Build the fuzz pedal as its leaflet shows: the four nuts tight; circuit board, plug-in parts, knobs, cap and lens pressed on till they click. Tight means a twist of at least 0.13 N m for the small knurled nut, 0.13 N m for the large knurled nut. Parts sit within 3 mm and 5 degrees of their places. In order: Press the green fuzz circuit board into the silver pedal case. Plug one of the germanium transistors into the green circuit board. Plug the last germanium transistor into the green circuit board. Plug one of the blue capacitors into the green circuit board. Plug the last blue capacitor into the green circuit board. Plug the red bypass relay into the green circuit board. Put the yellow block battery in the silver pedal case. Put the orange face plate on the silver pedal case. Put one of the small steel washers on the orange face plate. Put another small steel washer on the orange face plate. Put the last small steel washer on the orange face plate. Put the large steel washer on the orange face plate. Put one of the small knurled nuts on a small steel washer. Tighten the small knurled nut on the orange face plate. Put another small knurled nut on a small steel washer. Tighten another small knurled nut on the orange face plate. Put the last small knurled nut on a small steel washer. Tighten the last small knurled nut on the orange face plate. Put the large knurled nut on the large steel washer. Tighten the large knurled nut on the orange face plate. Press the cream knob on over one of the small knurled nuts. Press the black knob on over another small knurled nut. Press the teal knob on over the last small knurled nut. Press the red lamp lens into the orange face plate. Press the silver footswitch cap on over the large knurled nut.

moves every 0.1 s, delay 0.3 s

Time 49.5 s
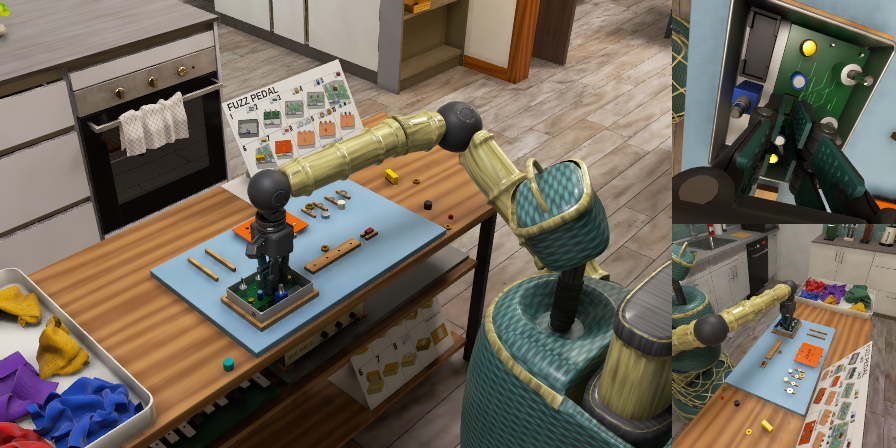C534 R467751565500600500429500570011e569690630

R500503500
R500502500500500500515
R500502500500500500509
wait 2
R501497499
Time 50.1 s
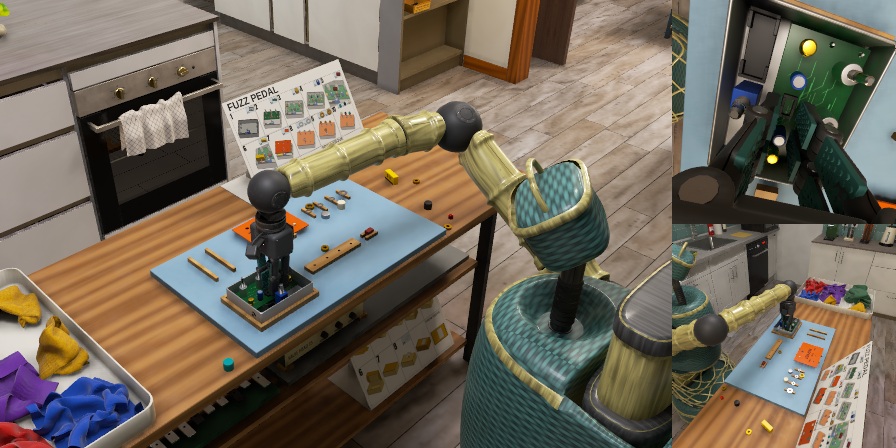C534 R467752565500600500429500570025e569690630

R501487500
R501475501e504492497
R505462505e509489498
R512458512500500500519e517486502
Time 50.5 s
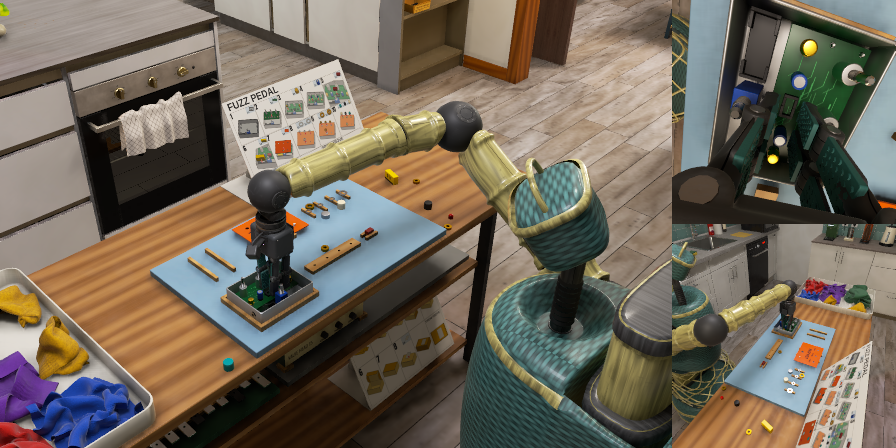C534 R468751565500600500429500570021e569690630

R526471527e531491516
R538491541e543500530
R545505550e550507538
R546510550e552510537
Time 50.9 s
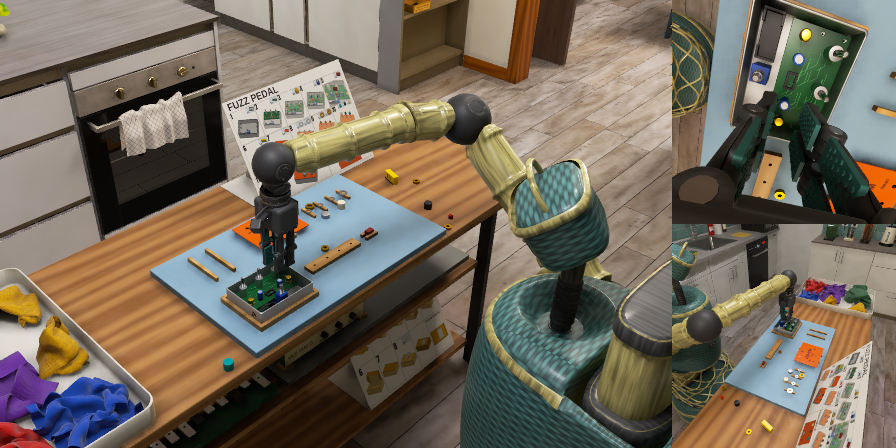C534 R473735571500600500429499570040e577685632

R546512549e553513534
R546512550e553515531
R545512549e552516528
R543511545e550516524
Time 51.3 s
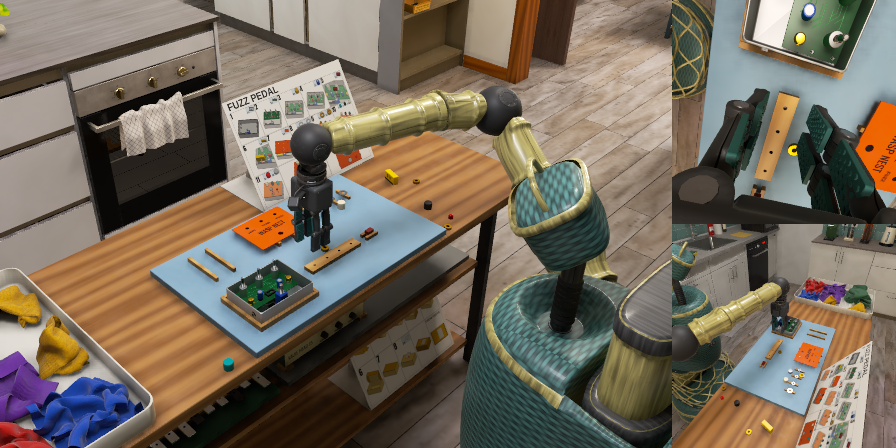C534 R492738592499600500429499570040e599689648

R538510540e545515519
R534509536e540514514
R528508529e533512511
R521507523e525510508
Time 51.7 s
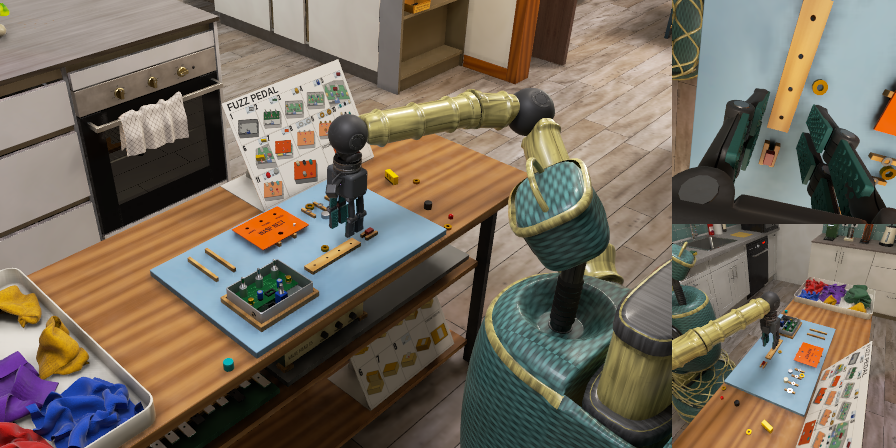C534 R510742612499600500429499570040e621695659

R513508515
R508509508
R503506503
hold
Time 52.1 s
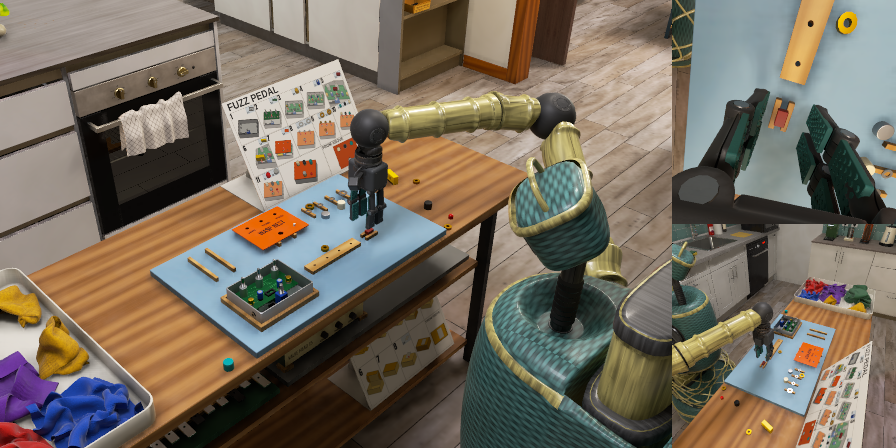C534 R520746623499600500428500570040e633700663

hold
hold
R500508500500500500482
R501517501
R501518501
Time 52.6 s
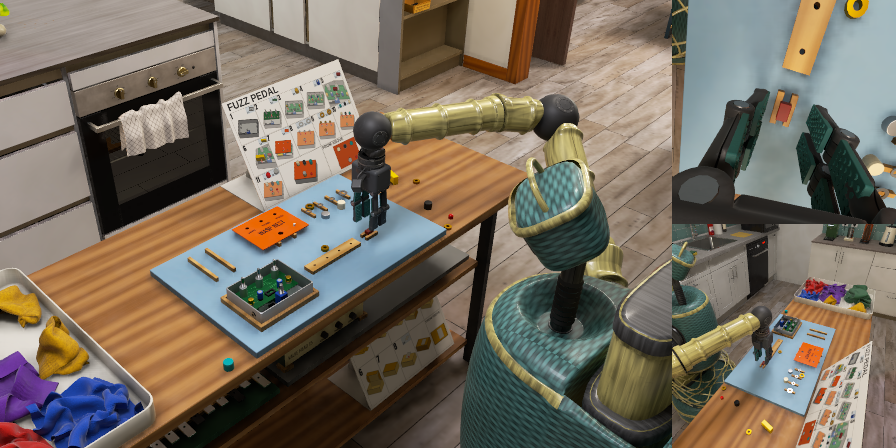C534 R521748623500600500429500570040e634701663

R500512500e499507503
R499505499
R500502499
hold
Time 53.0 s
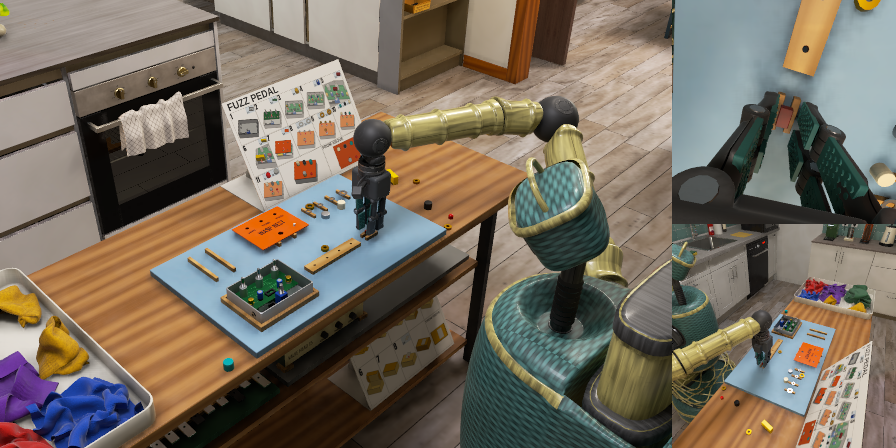C534 R521753624500600500429500570022e634702664

R500500500500500500478
hold
hold
hold
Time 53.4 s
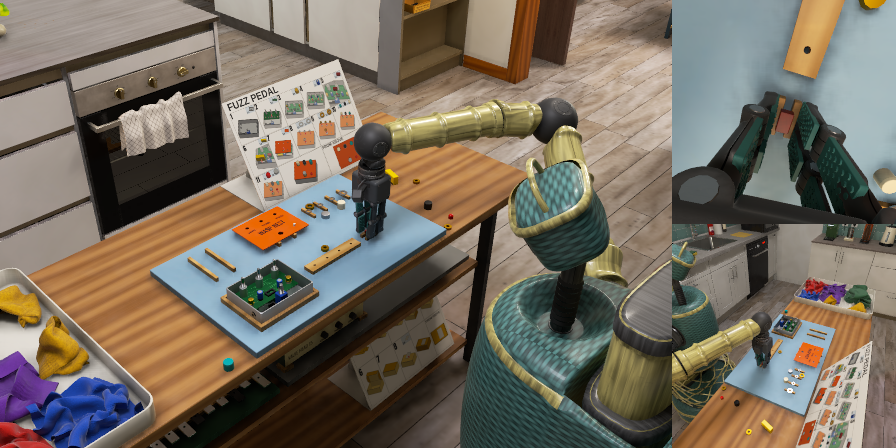C534 R521754624500600500429500570022e634704664

hold
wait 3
R498487498
R495475495
R482475481e478485491
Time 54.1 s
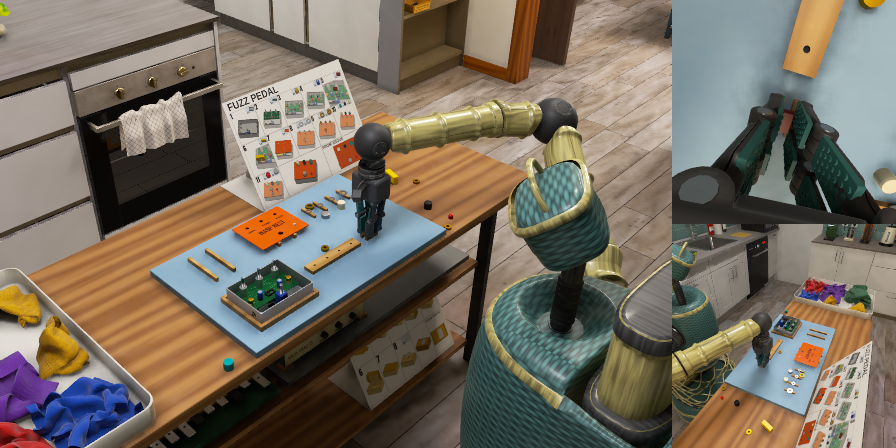C534 R521755624500600500429500570012e634704664

R469483466e461485488
R458490456e448483483
R454490451e444482478
R453490449e443483475
